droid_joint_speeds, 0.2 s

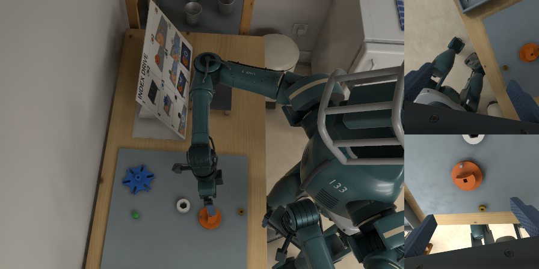R joints 84 43 -84 113 -81 83 -91, 387 -102 152, -12 24 -96, -35 -92 -18, 110. L joints 115 41 -82 132 -60 94 -56, 273 117 289, 0 0 -100, 50 -87 0, 110. Torso joints 431. Base. Camera 606 315 1460, -18 -42 -89, -94 34 3

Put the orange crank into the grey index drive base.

[0.39, -0.46, -0.63, -0.07, -0.24, -0.14, 0.33, 0.00, -0.01, 0.00, -0.01, 0.02, -0.02, -0.01, 0.00, 0.00, 0.008, 0.000, 0.000, 0.00]
